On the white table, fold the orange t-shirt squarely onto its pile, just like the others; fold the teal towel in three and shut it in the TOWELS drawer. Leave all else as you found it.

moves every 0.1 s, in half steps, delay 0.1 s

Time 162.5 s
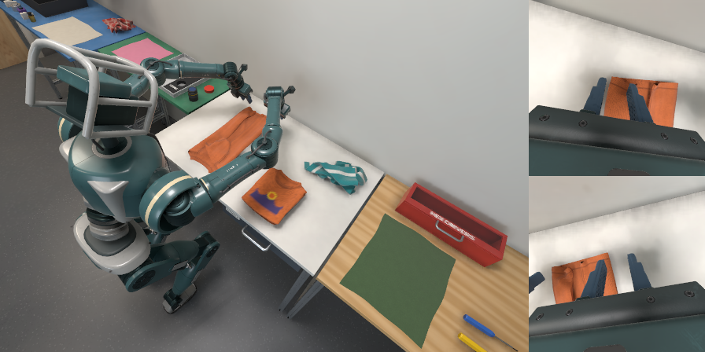C553 R536702493519586548582513444034e516657391 L500704522535588533577492437034e409651481

R500500500 L500502502500498500500
hold
hold
L502508500500500500495
L504516498500498502500
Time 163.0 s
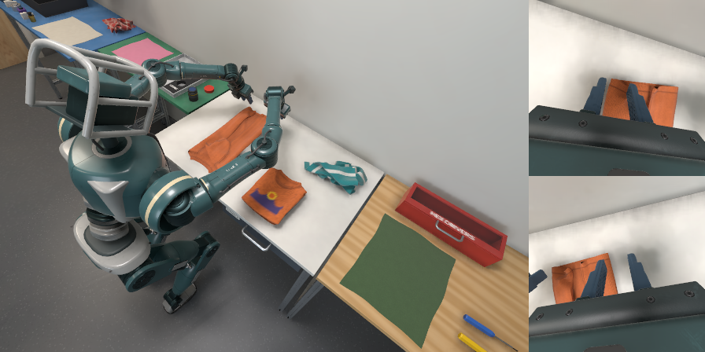C553 R536702493519586548582513444034e516657392 L500705522535587534579492439034e410652481

L504526498
L504530498502498502500
L504532500
L502530498
L500524500
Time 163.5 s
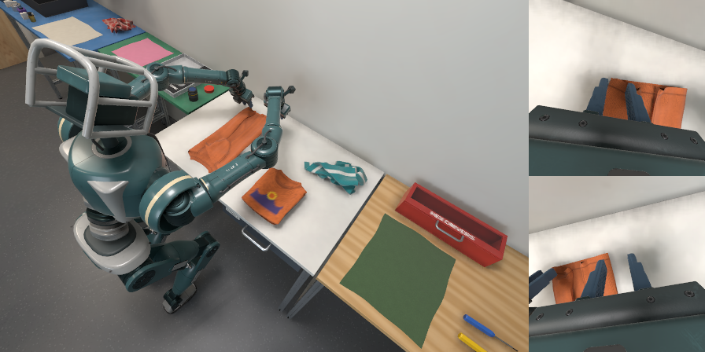C553 R536702493519586548582513444034e516657392 L501712522533588535580494440029e412655480

L498516500
L500508500
hold
hold
L500500500
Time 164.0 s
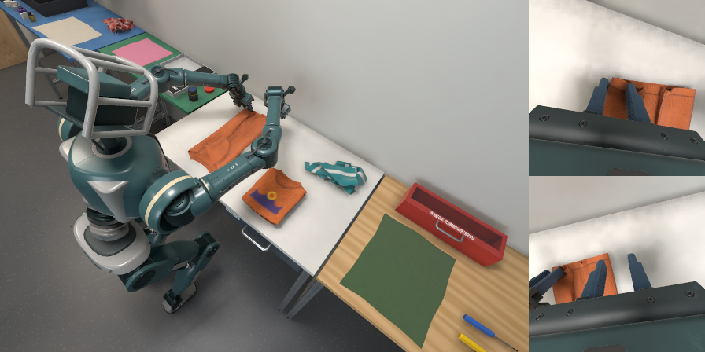C553 R536702493519586548582513444034e516657392 L501716522533587535580494440029e412657480

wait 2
L500502500
L500504500
L500506500
hold
L500504500
L500506500
